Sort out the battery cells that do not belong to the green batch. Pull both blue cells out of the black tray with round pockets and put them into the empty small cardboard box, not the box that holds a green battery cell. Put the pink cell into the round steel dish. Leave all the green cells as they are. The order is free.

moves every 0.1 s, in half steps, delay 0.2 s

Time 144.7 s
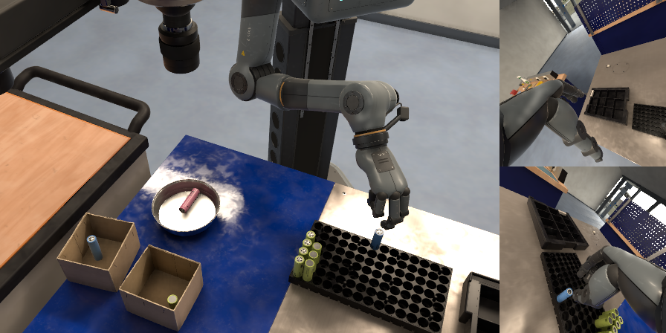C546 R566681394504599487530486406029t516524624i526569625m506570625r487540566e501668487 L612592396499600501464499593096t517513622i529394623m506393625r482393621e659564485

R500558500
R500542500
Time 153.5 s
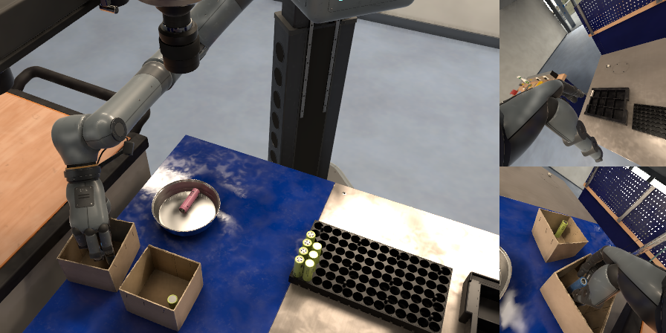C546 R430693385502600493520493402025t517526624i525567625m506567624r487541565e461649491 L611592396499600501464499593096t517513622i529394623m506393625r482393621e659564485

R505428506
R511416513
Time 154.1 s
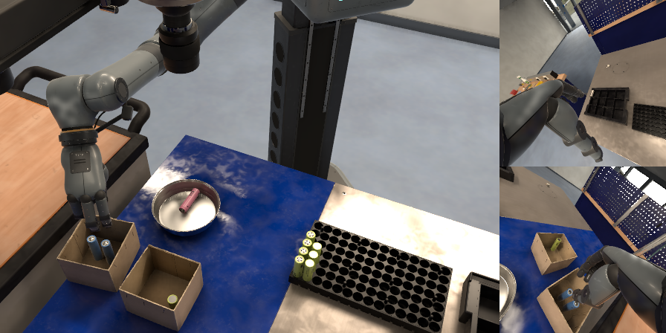C546 R432672388502600493520492402025t517526624i525567625m506567624r487540567e458646495 L611592396499600501464499593096t517513622i529394623m506393625r482393621e659564485

R515470522
R506484513
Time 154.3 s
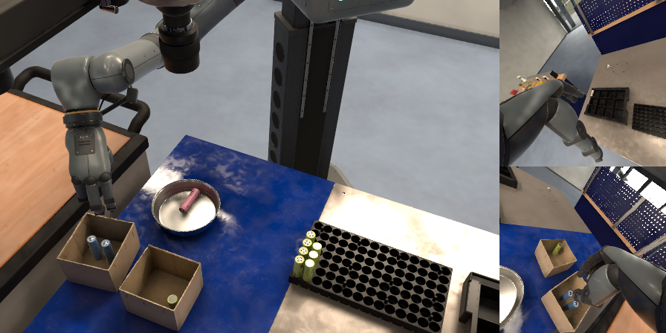C546 R436665393502600493520492402024t517527624i525567625m506567624r487540567e457646499 L611591396499600501464499593096t517513622i529394623m506393625r482393621e659564485

hold
hold
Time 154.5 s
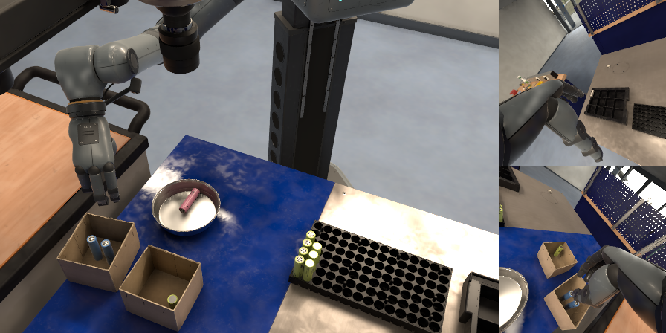C546 R437663394502600493520492402024t517527624i525567625m506567624r487540567e457646501 L611591396499600501464499593096t517513622i529394623m506393625r482393621e659564485

hold
hold
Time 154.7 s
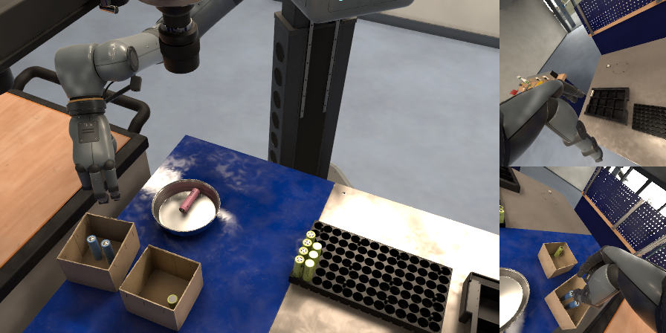C546 R437663394502600493520493402024t517527624i525567625m506567624r487540567e457645501 L611592396499600501464499593096t517513622i529394623m506393625r482393621e659564485

hold
hold
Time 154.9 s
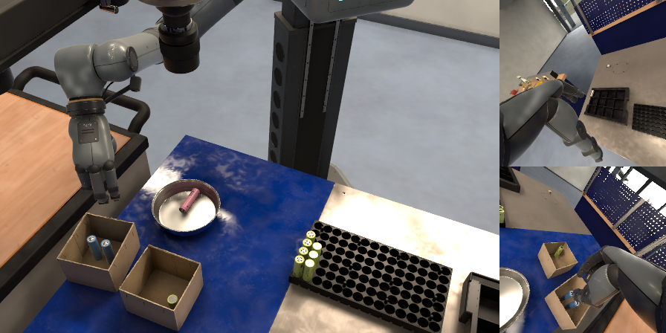C546 R437663394502600493520493402024t517527624i525567625m506567624r487540567e457645501 L611592396499600501464499593096t517513622i529394623m506393625r482393621e659564485

hold
hold
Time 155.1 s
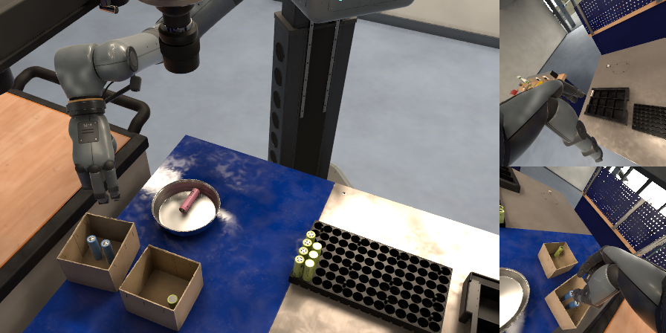C546 R437663394502600493520493402024t517527624i525567625m506567624r487540567e457645501 L611592396499600501464499593096t517513622i529394623m506393625r482393621e659564485

hold
hold
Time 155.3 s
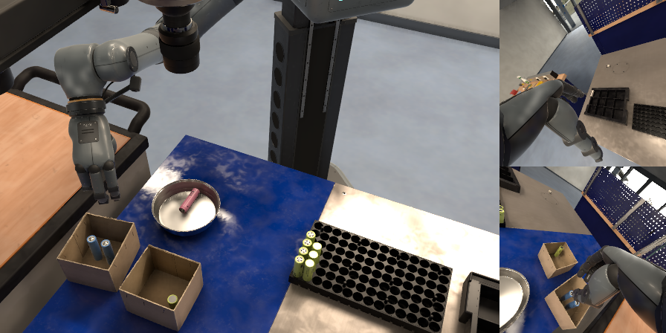C546 R437663394502600493520493402024t517527624i525567625m506567624r487540567e457645501 L611592396499600501464499593096t517513622i529394623m506393625r482393621e659564485

hold
hold
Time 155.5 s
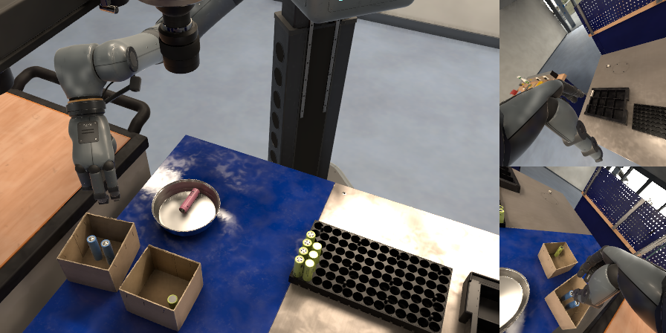C546 R437663394502600493520493402024t517527624i525567625m506567624r487540567e457645501 L611592396499600501464499593096t517513622i529394623m506393625r482393621e659564485

done
